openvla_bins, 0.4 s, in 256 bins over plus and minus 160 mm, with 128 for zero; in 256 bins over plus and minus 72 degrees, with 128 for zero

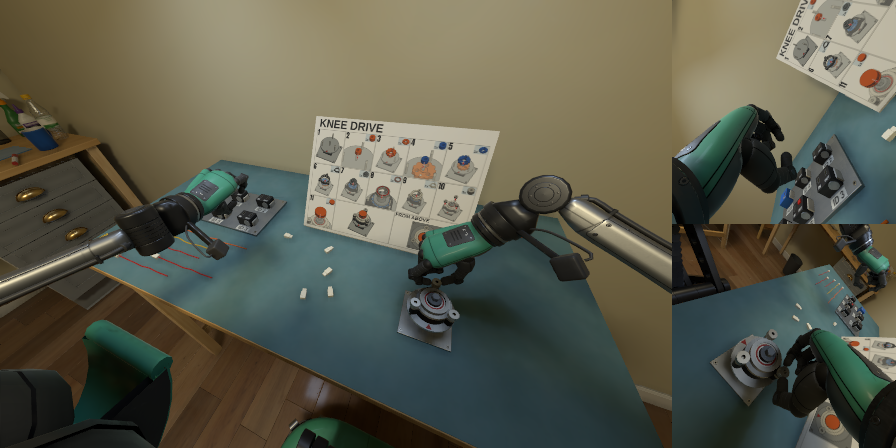R 187 116 430, 6 74 67, -100 0 8, 8, tips 16 29 107, 18 61 107, 6 44 64, -10 42 56, -22 42 51. L -239 -66 548, -5 4 100, -49 87 -6, 9, tips 18 -30 107, 18 -64 108, 6 -44 74, -10 -40 66, -22 -39 59. Base. Head 22 36. Camera 452, -5 -74 -68

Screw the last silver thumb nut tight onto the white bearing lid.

127 128 128 126 97 101 0 131 136 124 129 122 125 128 127 134 128 128 134 128 126 133 128 128 128 128 128 128 23 128 128 128 128 128 128 128 128 128 128 128 128 128 128 128 128 128 128 128 128
